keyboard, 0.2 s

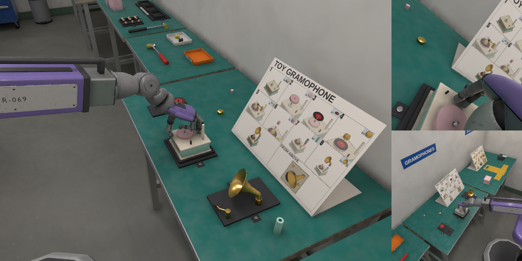R -40 622 785, 2 100 -3, 97 -1 25, 76, tips 15 1 122, 24 92 122, 6 93 123, -9 31 78, -18 32 70. Base. Camera 692, 0 62 79, 100 1 0

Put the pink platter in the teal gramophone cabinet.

> r11 w1 x1 thumb 0 2 -1
